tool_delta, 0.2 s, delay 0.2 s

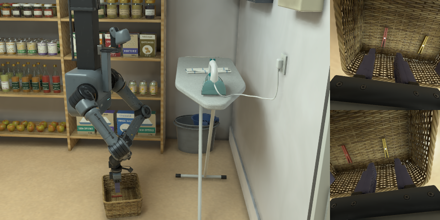R -291 1226 2095, 0 100 1, 18 1 -98, 40. L -317 1226 2241, 0 100 -1, 18 0 -98, 40. Base. Camera 1383, 0 32 95, 100 -1 0

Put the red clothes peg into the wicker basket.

R501499427500500500500 L500501428500500500500
